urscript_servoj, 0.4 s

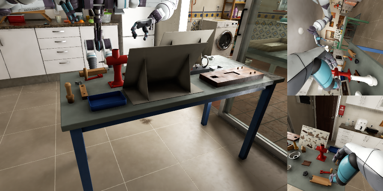R joints 89 76 -43 137 76 -73 66, 566 -232 1127, 0 34 -94, 100 1 0, 46, tips 22 25 153, 34 91 155, 9 91 155. L joints 51 90 -41 139 128 -12 -103, 536 203 998, 70 -31 -64, 14 94 -31, 50, tips 21 -23 153, 34 -93 155, 9 -93 154. Torso joints 430. Base. Camera 1776 -274 1230, -81 34 -47, 37 93 1
servoj([1.5522, 1.3308, -0.7436, 2.3906, 1.3324, -1.2799, 1.1448]) # right
rq_move(157) # right
set_thumb([0.022, 0.025, 0.153]) # right
set_index([0.034, 0.091, 0.155]) # right
set_middle([0.009, 0.091, 0.155]) # right
servoj([0.8923, 1.5742, -0.7238, 2.4186, 2.2376, -0.2031, -1.7964]) # left
rq_move(149) # left
set_thumb([0.021, -0.023, 0.153]) # left
set_index([0.034, -0.093, 0.155]) # left
set_middle([0.009, -0.093, 0.154]) # left
set_torso([0.430])
set_base([0.000, 0.000, 0.0000])

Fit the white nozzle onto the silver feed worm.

servoj([1.5527, 1.3283, -0.7444, 2.3893, 1.3315, -1.2817, 1.1449]) # right
rq_move(156) # right
set_thumb([0.022, 0.025, 0.154]) # right
servoj([0.7996, 1.4878, -0.7461, 2.3125, 2.4848, -0.3422, -2.4456]) # left
rq_move(148) # left
set_index([0.034, -0.094, 0.155]) # left
set_base([0.000, 0.000, -0.0003])
